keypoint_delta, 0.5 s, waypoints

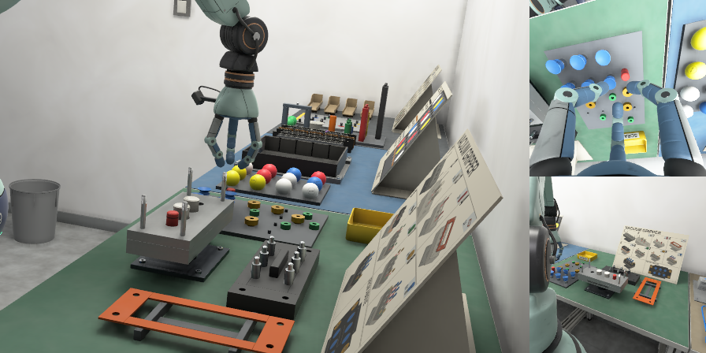R -38 294 1289, -1 100 -1, 81 1 58, 32, tips 0 -23 146, 21 12 146, -21 12 146. Base. Camera 401, 3 24 97, 99 -10 0

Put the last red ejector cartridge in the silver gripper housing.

R503540514503500499499499503t500499500i501500500m500500500
